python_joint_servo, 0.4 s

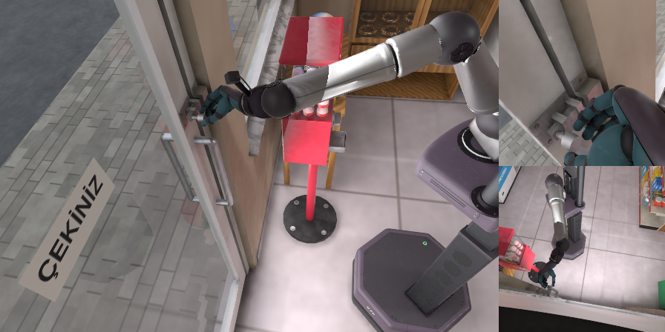R joints -63 41 0 62 -63 41 145, 493 627 1362, 34 73 -59, 91 -43 0, 24, tips 15 22 125, 21 64 125, 4 59 123, -12 60 122, -28 62 110. Torso joints 880. Camera -142 830 1971, 55 -26 -79, -55 -83 -10
arm.servo_j([-1.106, 0.722, 0.007, 1.090, -1.103, 0.719, 2.536])
arm.gripper.move(0.024)
arm.move_thumb(0.015, 0.022, 0.125)
arm.move_index(0.021, 0.064, 0.125)
arm.move_middle(0.004, 0.059, 0.123)
arm.move_ring(-0.012, 0.060, 0.122)
arm.move_little(-0.028, 0.062, 0.110)
torso.move(0.880)

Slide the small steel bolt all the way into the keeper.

arm.servo_j([-1.146, 0.588, 0.000, 1.236, -1.118, 0.742, 2.573])
arm.gripper.move(0.096)
arm.move_thumb(0.015, -0.012, 0.123)
arm.move_index(0.021, 0.105, 0.124)
arm.move_middle(0.004, 0.103, 0.126)
arm.move_ring(-0.013, 0.106, 0.122)
arm.move_little(-0.029, 0.102, 0.103)
